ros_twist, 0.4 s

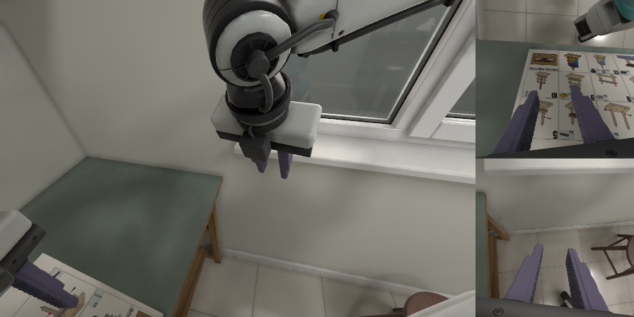R 387 -189 1122, 26 -36 -90, -71 -70 7, 34. L 282 179 1050, -1 0 -100, -94 34 1, 46. Base. Head -20 40. Camera 152 -29 1377, 72 -26 -64, -34 -94 0

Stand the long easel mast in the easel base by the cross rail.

right_twist: {linear: {x: 0.001, y: 0.001, z: 0.001}, angular: {x: 0.00, y: 0.00, z: 0.00}}
right_gripper: {position: 0.034}
left_twist: {linear: {x: -0.002, y: 0.002, z: -0.001}, angular: {x: 0.00, y: 0.00, z: 0.00}}
left_gripper: {position: 0.045}
cmd_vel: {linear: {x: 0.103, y: -0.003}, angular: {z: -0.111}}
head: {pan: 0.00, tilt: 0.00}
